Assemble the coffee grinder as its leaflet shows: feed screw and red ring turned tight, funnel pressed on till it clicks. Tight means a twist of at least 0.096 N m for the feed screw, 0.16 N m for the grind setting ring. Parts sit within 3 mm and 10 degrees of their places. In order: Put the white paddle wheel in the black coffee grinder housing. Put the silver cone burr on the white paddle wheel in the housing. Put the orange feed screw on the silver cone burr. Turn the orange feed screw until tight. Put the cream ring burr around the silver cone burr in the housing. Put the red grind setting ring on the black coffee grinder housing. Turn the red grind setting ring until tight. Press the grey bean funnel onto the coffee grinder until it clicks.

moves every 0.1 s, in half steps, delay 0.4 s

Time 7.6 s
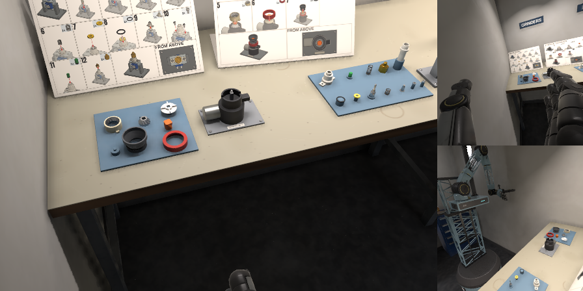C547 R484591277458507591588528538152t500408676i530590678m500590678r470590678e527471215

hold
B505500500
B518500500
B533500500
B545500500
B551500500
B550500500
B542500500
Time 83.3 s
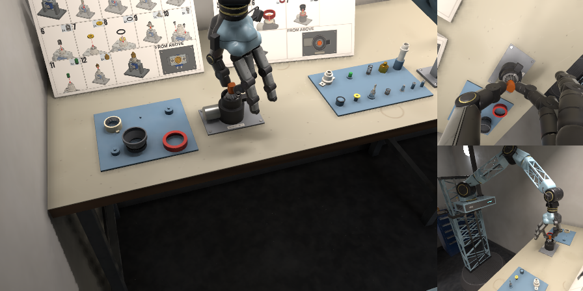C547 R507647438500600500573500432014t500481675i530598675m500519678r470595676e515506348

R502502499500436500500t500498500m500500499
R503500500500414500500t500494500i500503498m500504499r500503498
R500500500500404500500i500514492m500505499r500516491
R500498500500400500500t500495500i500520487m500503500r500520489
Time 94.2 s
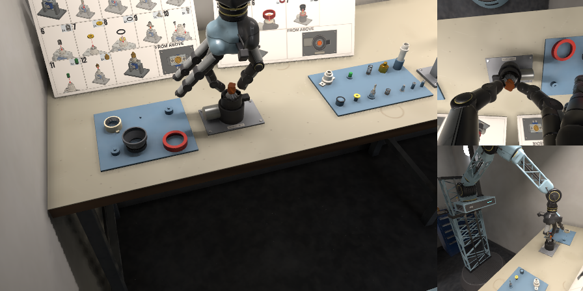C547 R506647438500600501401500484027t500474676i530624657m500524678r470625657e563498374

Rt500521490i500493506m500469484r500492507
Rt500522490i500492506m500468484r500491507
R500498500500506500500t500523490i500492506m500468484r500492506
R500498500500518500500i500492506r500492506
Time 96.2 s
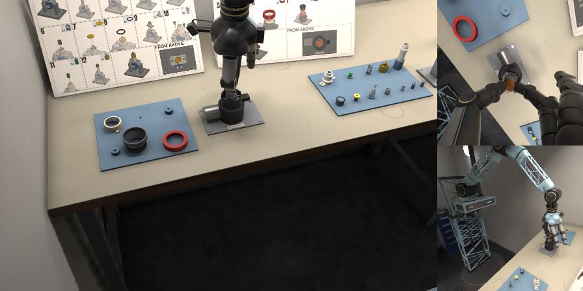C547 R507647438500600499530501596012t500481675i530597676m500517676r470596676e539496362

R498498501500596500500
R498498501500586500500
R498498501500574500500
R498498501502560499500
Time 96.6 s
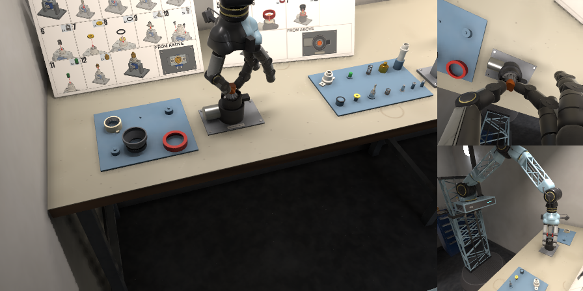C547 R507647437500600499586500551012t500481675i530597676m500517677r470596676e530498357

R498498501502550499500
R500498500500542500500
R500498500500536500500
R500498500500530500500
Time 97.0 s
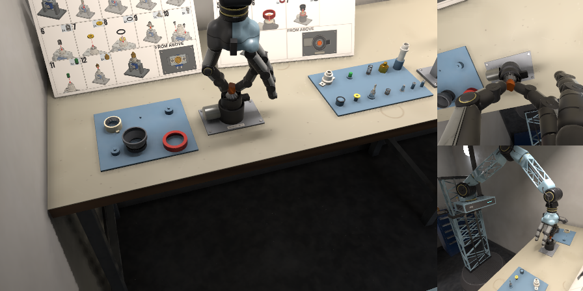C547 R507647437500600500600500493012t500481675i530597676m500517677r470596676e523501352

R500498500500524500500
R501498502500518500500
R501498502501512502500
hold
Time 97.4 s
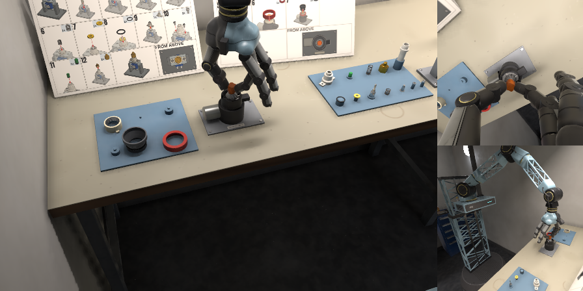C547 R507647437500600500594500465012t500481675i530597676m500517677r470596676e519503350

hold
R500498500500502500500
hold
Rt500512495m500481492
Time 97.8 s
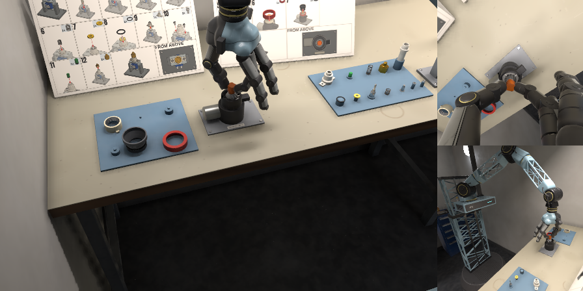C547 R507647437500600500589500455012t500481675i530597676m500517677r470596676e518504349

Rt500501500m500498500
R500496500t500499500m500501500
hold
Rt500499499m500500499
Rm500500499
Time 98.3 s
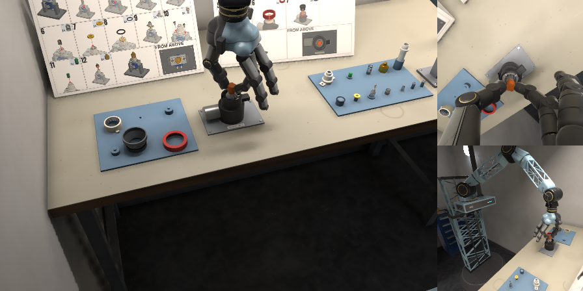C547 R507647437500600500589500455013t500481675i530597676m500517677r470596676e518504349

R496490498502496499500t500496500m500503500
R489474496505486496500t500490500i500513492m500509500r500514492
R469462494509472495500t500488501i500517490m500513501r500518489
R440464488515460493500t500487501i500516490m500514501r500519488
R411478484519450495500t500487500i500516489m500512500r500517488
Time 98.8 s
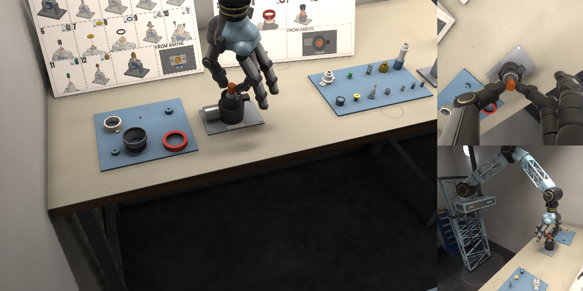C547 R507647438500600500589500454018t500479675i530597676m500520677r470596676e518503349

R388496479523442494500t500487500i500511491m500511500r500511492
R381510480526438497500t500487500i500508493m500511500r500507494
R380520478527436501500t500488500i500504496m500511500r500503497
R383526478527436504500t500490500m500509500r500502498
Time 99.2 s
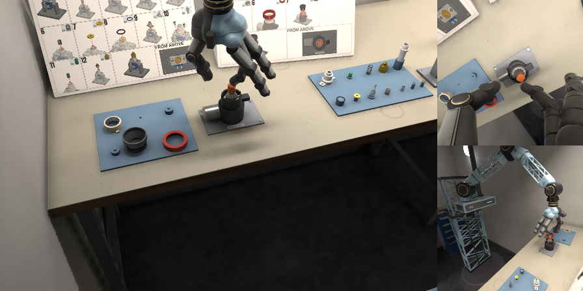C547 R497640436502600509597500476044t500467676i530614666m500534678r470614665e515499343

R385532479526436507500t500493500r500502499
R385538479525436511500
R388542482524436513500i500501500
R396544485521440516500
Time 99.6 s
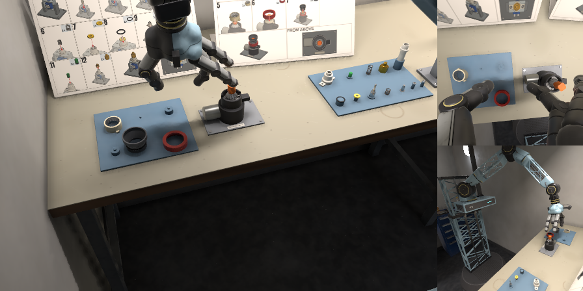C547 R473642432496596526598498521071t500452676i530623658m500547678r470623658e509499334

R410542486517446517500
R433538491513456515500
R456530495507468512500
R476520496503482510500
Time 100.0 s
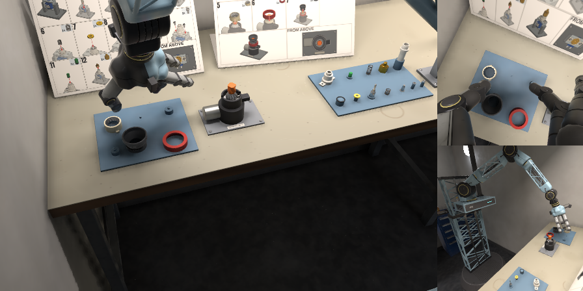C547 R448650428476590536578496563080t500447676i530625656m500551678r470625657e509501337

R492512499501492507500
hold
R503500500
hold
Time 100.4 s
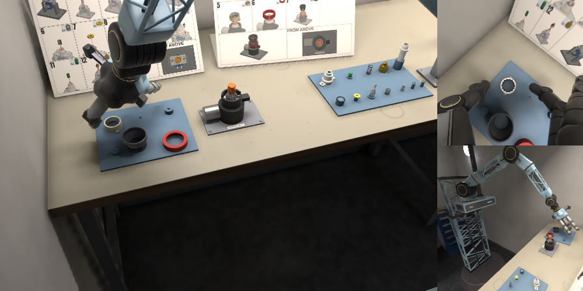C547 R435657426459585533557495582080t500447676i530625657m500551678r470625657e518508353

hold
hold
hold
R503500500
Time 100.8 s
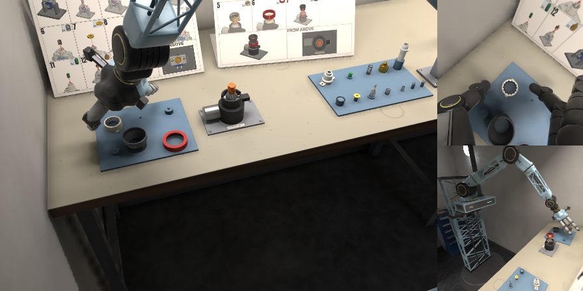C547 R434658426456584533556496583080t500447676i530625657m500551678r470625657e521510357

hold
hold
hold
R500514500t500503500m500497500
R498528501t500507500m500493500
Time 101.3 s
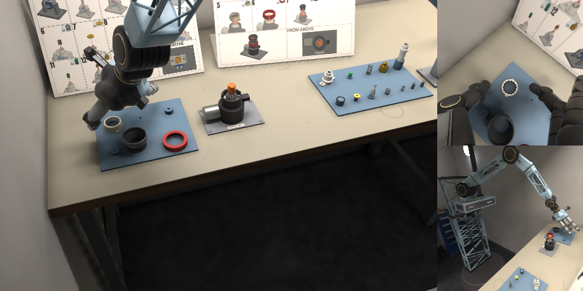C547 R434658426456584533556497583080t500447676i530625657m500551678r470625657e522510358

R498536501t500510500m500490500
R497532500t500511500m500489500
R500524500500500500500t500512500m500489500
R502518499t500512500m500488500
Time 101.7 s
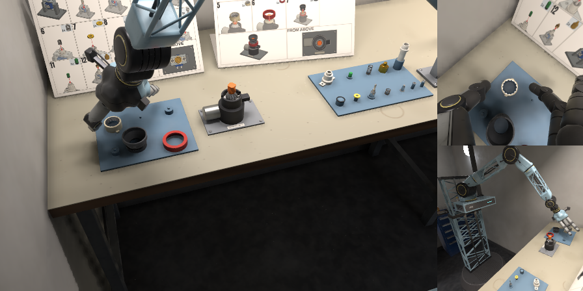C547 R434660426456584533556497583078t500448676i530625657m500549678r470625657e522510358

Rt500512500m500488500
Rt500504500m500498500
Rt500504499i500499501m500495499r500499501
Rt500507498i500495504m500489497r500495504
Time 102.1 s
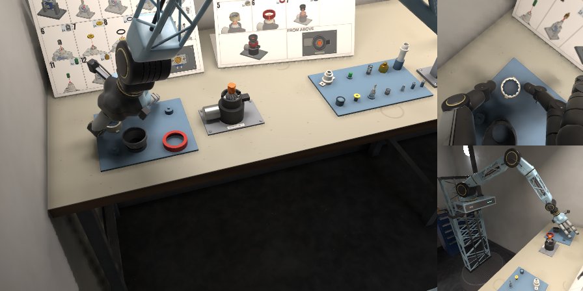C547 R434666426457584533556497583053t500460676i530625657m500537678r470625657e520516360

Rt500510497i500492507m500484496r500492507
Ri500493506m500486496r500493506
Rt500510497i500492506m500486496r500492506
R500488500i500491506r500492506
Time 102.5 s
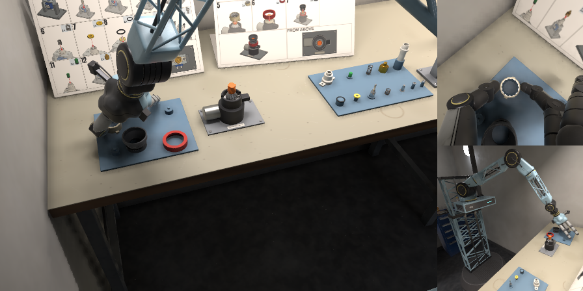C547 R434667426456584533556497583039t500467676i530624657m500530678r470624657e520517360

R503472500500498500500i500493505r500493505
R514452501500486500500t500510498i500492505r500492505
R528438505500474500500i500492505
R543440511500468500500r500495503
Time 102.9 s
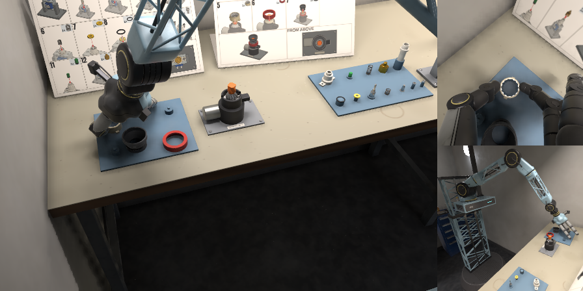C547 R434667426457584533556497583037t500469675i530614666m500529678r470614666e520516360

R554450512497468500500i500494503r500494503
R557458512497468500500e612482555
R567462514498466501500i500496502r500496502e612486550
R575466515498462501500i500496502r500495502e612492547
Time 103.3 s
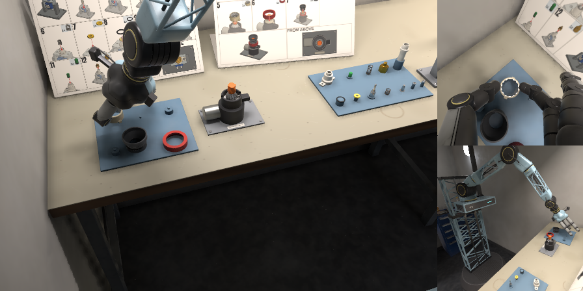C547 R438656427453584528546496589037t500469676i530605672m500529678r470606671e529510363

R585468517498460501500e609494539
R595470520498456501500e610498535
R605474519498452501500i500498501r500497501
R614478524497450500500
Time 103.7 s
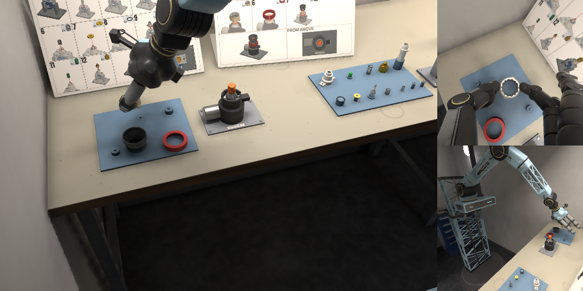C547 R450648429448584516524496597036t500469676i530599674m500529678r470600674e550505374

R618480526496450501500
R617484524496448501500
R617490522497448500500
R606496521497454500500
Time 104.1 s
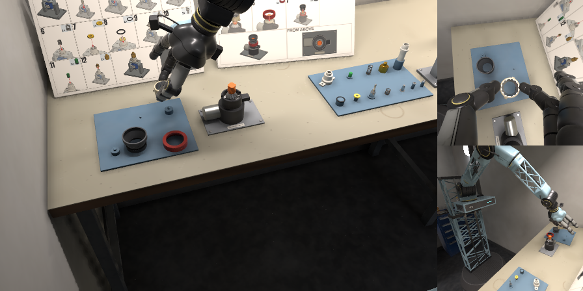C547 R470642432446584499492495600036t500469676i530596676m500529678r470595676e573504381

R589500516497460500500
R566506513499470498500
R545508510499480498500
R522508505499488498500
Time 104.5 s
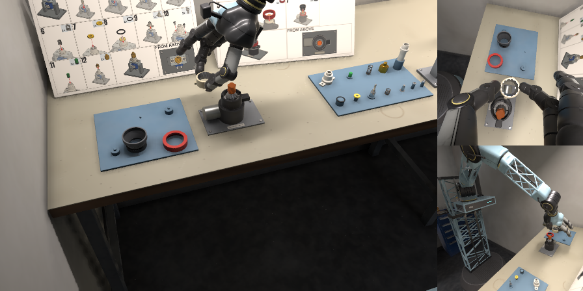C547 R495639437450584480457496590036t500469676i530596676m500529678r470595676e592508386

hold
hold
hold
hold
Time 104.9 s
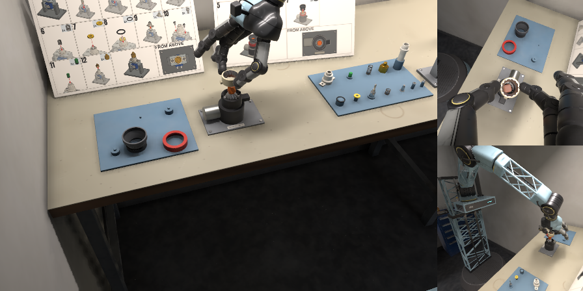C547 R507640439455584470441497580036t500469676i530596676m500529678r470595676e600513388

hold
R502502499
R502506496500502500500
R500508494
R500510497500502500500
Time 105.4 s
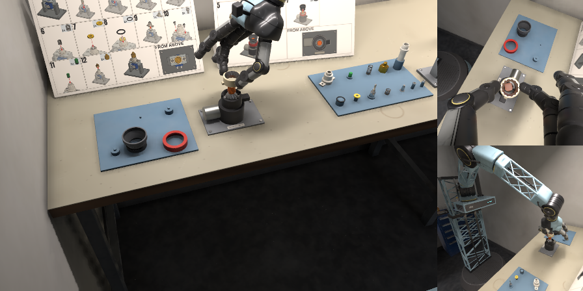C547 R507640439455584469440497580036t500469676i530596676m500529678r470595676e599514389

R499512498
R500512500
R500510500
R502510499
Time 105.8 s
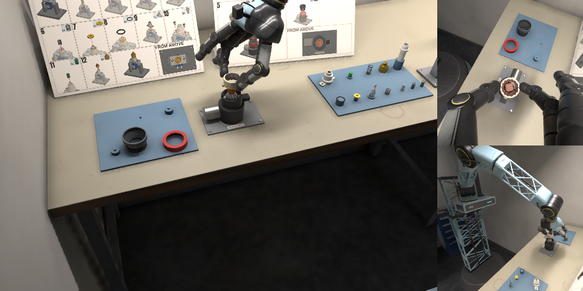C547 R507642438455584470440497580036t500469676i530596676m500529678r470595676e600514389

R500512500
R500512500
R500512500
R500510500
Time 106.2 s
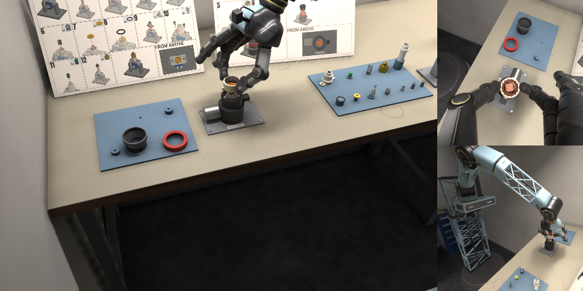C547 R507644438455584470441497580036t500469676i530596676m500529678r470595676e599516389

R500510500
R500508500
R502508499
R502508499
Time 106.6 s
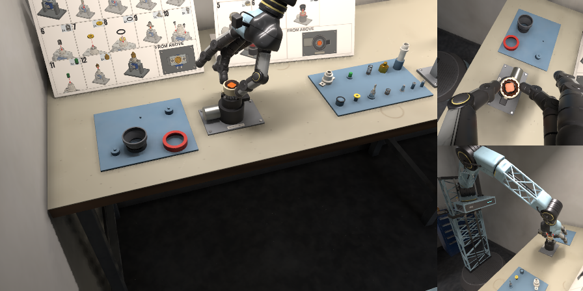C547 R507647438455584470441497580036t500469676i530596676m500529678r470595676e599517390

R500508500
R500508500
R500506500
R500506500
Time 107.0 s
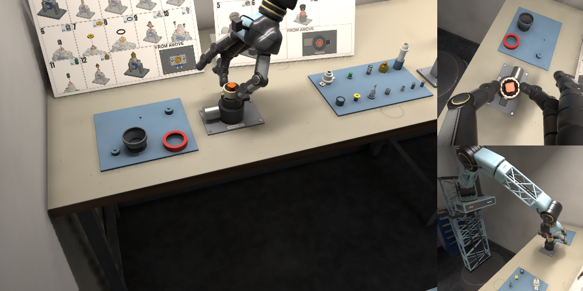C547 R507649438455584470441497580036t500469676i530596676m500529678r470595676e599519390

R500504500
R500504500
hold
hold
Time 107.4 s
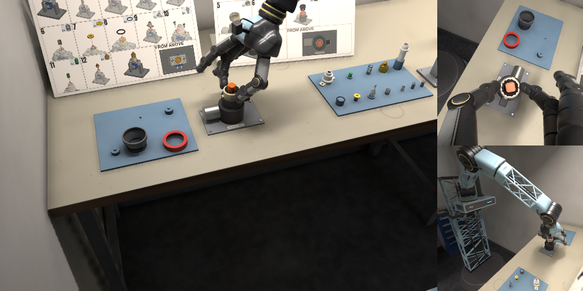C547 R507650438455584470441497580036t500469676i530596676m500529678r470595676e599520391

Rt500509498i500499500m500489497
Rt500500502m500496501
Rt500477507i500498501m500520506r500498501
Rt500453504i500497501m500539505r500497501
Rt500445498i500496501m500550501r500496502
Rt500460495i500497501m500541495
Rm500525495
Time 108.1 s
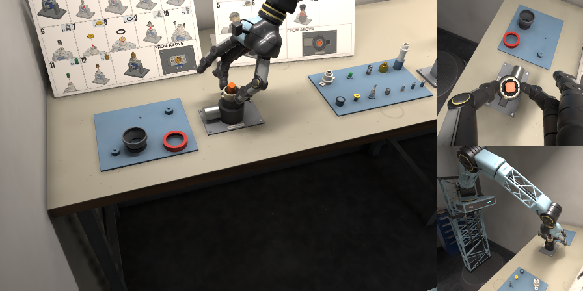C547 R507651438455584470441497580039t500467677i530595676m500530679r470594676e599520391

Rt500490497m500513496
Rt500493497
R499498498500498500500t500498498i500498500m500501499r500498500
R491496495502488499500t500503499i500494500m500496499r500495500
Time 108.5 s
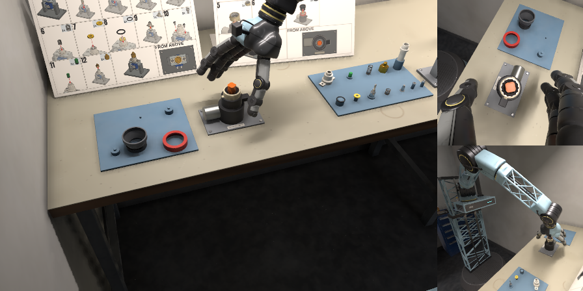C547 R507651438455584470441497580143t500415679i530591678m500582681r470591678e599521391

R480492488503474495500t500507500i500491500m500492500r500492500
R466488479508458491500t500509500i500490500m500490500r500490500
R456484472514444488500t500510500i500490500m500490500r500490500
R449482467515434487500t500509500i500490500m500490500r500490500
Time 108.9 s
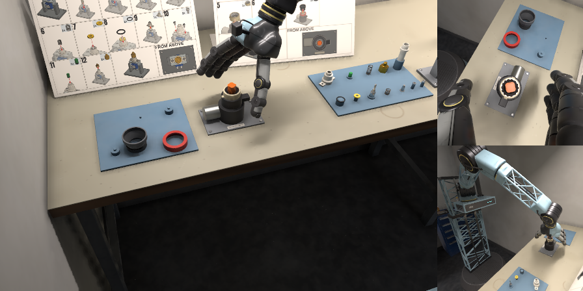C547 R507651438456584469440497580152t500409676i530589678m500589678r470589678e599520391

R444482464518428487500t500507500i500490500m500490500r500490500
R441486461521424490500t500506500i500489500m500489500r500489500
R440486459522424492500t500506499i500489500m500489500r500489500
R441490458522424495500t500507499i500496500m500491500r500496500
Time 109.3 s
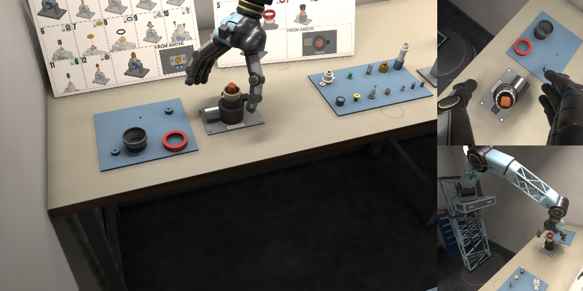C547 R500648433472589464417496555133t500420677i530576678m500576679r470576679e588520390

R441494458522424498500t500508499i500496500m500496500r500496500
R444504458523424502500t500509500i500497500m500498500r500497500
R447512458522424505500t500499500i500498500r500499500e458482478
R452526462521424509500t500502501i500496500m500496500r500496500e472490485
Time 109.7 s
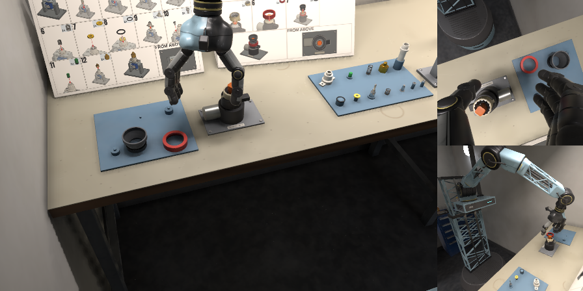C547 R489646426496595469400497504112t500428676i530563678m500563678r470563678e569517386

R460538468520426512500t500501500i500499500m500499500r500498500e479498491
R474544478516436513500t500505500
R486542486512446511500t500505500i500498500m500499500r500499500
R496534495508460509500t500502500i500501500m500501500r500500499
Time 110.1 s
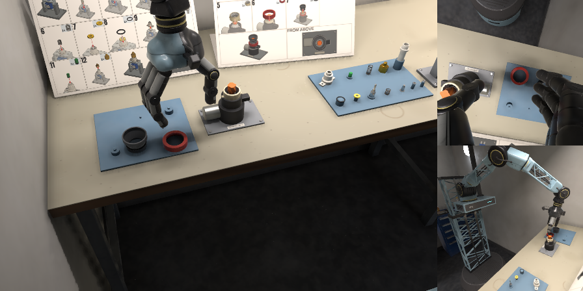C547 R477647417507599485414499449104t500433676i530561678m500560678r470561678e557513381

R499524498506472508500t500501500i500499500m500500499
R500512500504486505500t500501500i500501500m500501500r500501500
hold
hold
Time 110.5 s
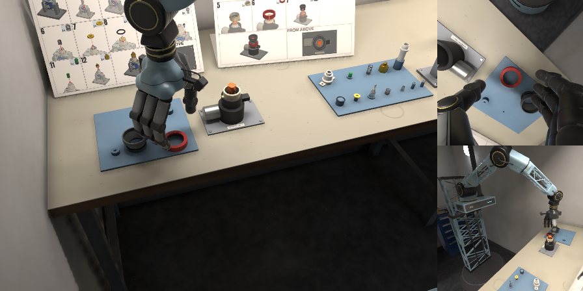C547 R472656413503600498445500417098t500437676i530559678m500559678r470559678e555514380

R502500499
hold
hold
R502514499t500504500i500497500m500497500r500497500
R502528499498500501500t500507500i500493500m500493500r500493500
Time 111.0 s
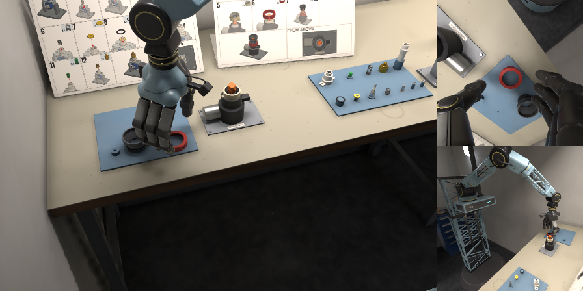C547 R472659413500600500453500412099t500438676i530559678m500560678r470560678e556515381

R502536499t500510500i500490500m500490500r500490500
R502534499t500510500i500489500m500489500r500489500
R502526499i500489500m500489500r500489500
R500516500t500506500i500489500m500489500r500488500
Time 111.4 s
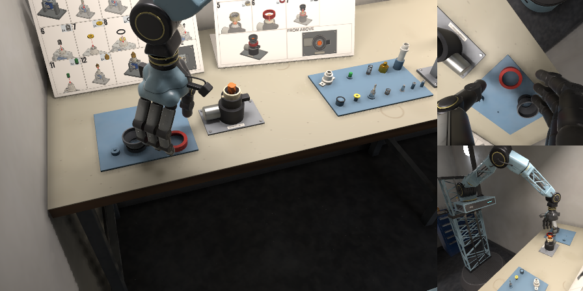C547 R472660413500600500453500412098t500438676i530559678m500559678r470560678e555515381

R500508500t500507500i500488500m500489500r500488500
Rt500509500i500488500m500488500r500488500
Rt500511500i500488500m500488500r500488500
R501502502t500512500i500489500m500488500r500489500
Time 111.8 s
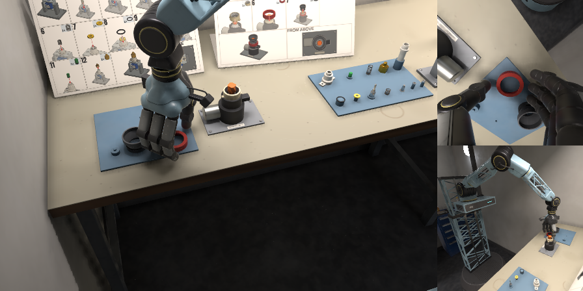C547 R473667413500600500453499412075t500448676i530547678m500547678r470547678e554520383

Rt500500499i500495500m500500499r500495500
Rt500502499i500499500m500497499r500499500
R500500500t500510498i500498499m500493498r500498499
R500488500t500519496i500493498m500489498r500493498
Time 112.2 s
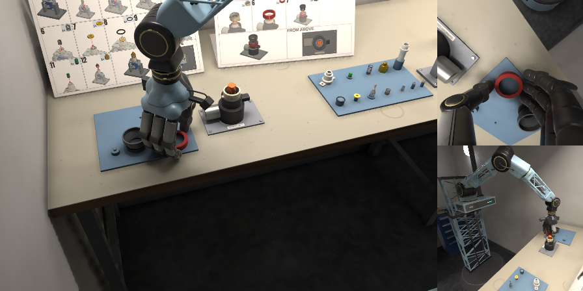C547 R472667413499600499453499412056t500457676i530533678m500536678r470533678e554521383

R502470499500498500500t500524494i500490497m500485497r500490497
R507446502498486501500t500521494m500483496
R516430510498474501500t500521494i500491497m500479495r500493498
R536418527500462500500
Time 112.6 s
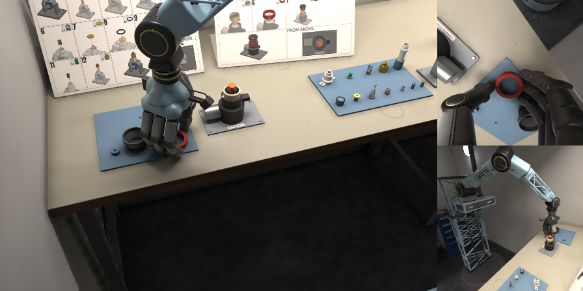C547 R472667413499600499453499412054t500458676i530527678m500536678r470528678e554521383

R557416541499454498500e580466508
R576424554499452498500i500492498e592474514
R588440562499452498500
R593458568500450500500
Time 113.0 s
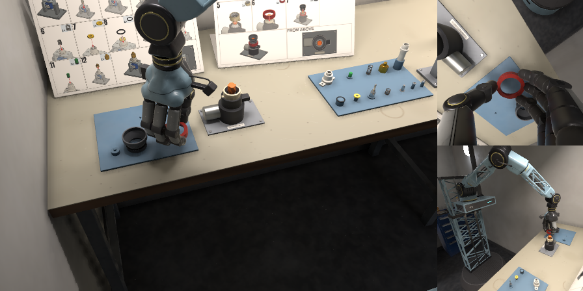C547 R474658414499600499461499408052t500463675i530524677m500538679r470524677e559515382

R593476568500452500500
R581502560499458498500
R560522544499466498500
R532534523500480500500
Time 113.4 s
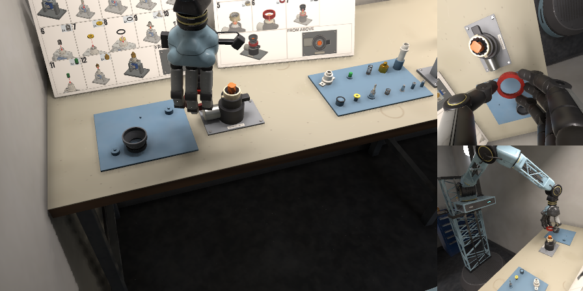C547 R489642424500600499495499400052t500462675i530524677m500538679r470524677e577508384

R512534508
R500520500e501518507
R497508500e500508503
R500500500
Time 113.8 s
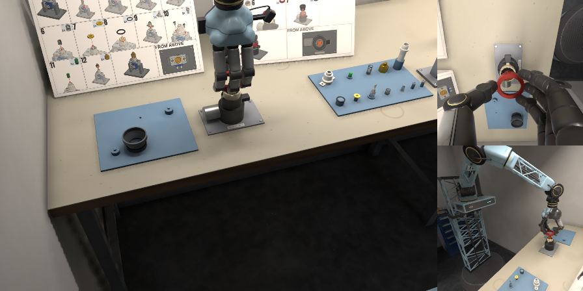C547 R505641436500600499526499403052t500462675i530524677m500538679r470524677e591511387

hold
hold
hold
hold
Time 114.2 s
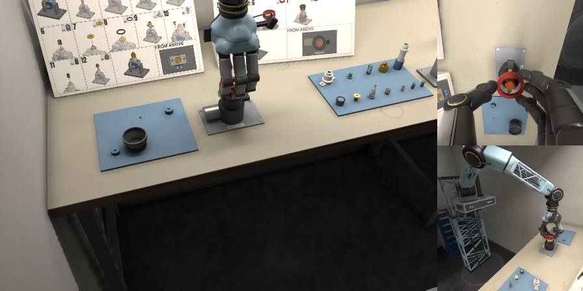C547 R506646437500600499529499404052t500462675i530524677m500538679r470524677e592515389

R499500498
hold
hold
hold
R501500502499500498500
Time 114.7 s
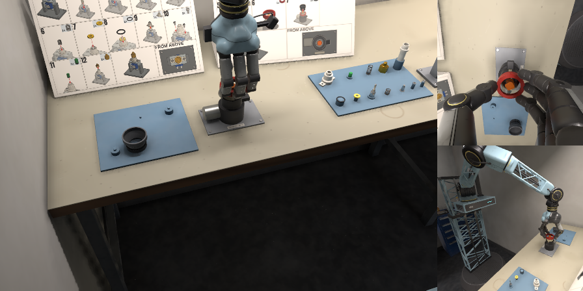C547 R506645437500600499529499404052t500462675i530524677m500538679r470524677e592514388

R501502504496500498500
R501506504494500500500
R501508502
R500508500
R499508498
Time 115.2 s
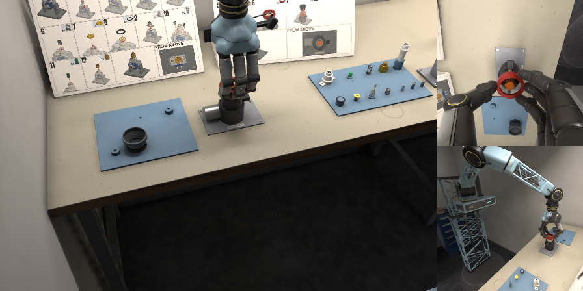C547 R506646437500600499529499404052t500462675i530524677m500538679r470524677e591514389

R500510500
R500508500
R500504500
hold
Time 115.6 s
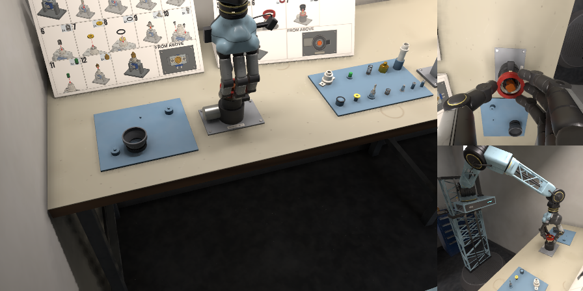C547 R507647438500600496529496404052t500462675i530524677m500538679r470524677e591517390

hold
hold
R500500500
R500502500
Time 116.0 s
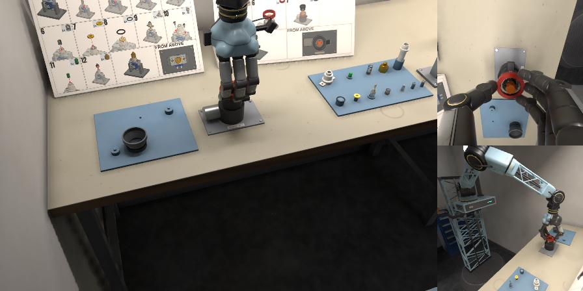C547 R506649438500600496529497404052t500462675i530524677m500538679r470524677e591518390

hold
R500504500
R500504500
R500504500
R500504500
R499506498503500500500t500520495r500493498
R500506497506500500500
